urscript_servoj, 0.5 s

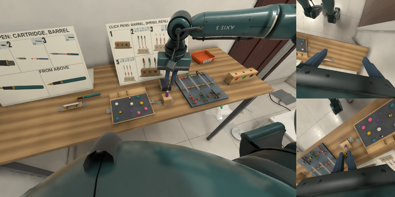R joints 106 49 -107 110 -82 82 -102, 432 -208 139, 0 0 -100, 33 94 0, 12. L joints 8 113 13 121 121 -95 33, 311 364 288, 0 0 -100, 0 100 0, 110. Torso joints 355. Base. Head -16 51. Camera 103 -21 478, 61 -18 -77, -28 -96 0
servoj([1.8497, 0.8595, -1.8641, 1.9159, -1.4230, 1.4393, -1.7851]) # right
rq_move(228) # right
servoj([0.1402, 1.9735, 0.2233, 2.1051, 2.1040, -1.6642, 0.5773]) # left
rq_move(0) # left
set_torso([0.355])
set_base([0.000, 0.000, 0.0000])
set_head([-0.2813, 0.8839])

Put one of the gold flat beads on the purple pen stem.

servoj([1.8264, 0.8559, -1.8731, 1.9141, -1.4456, 1.4184, -1.7816]) # right
rq_move(255) # right
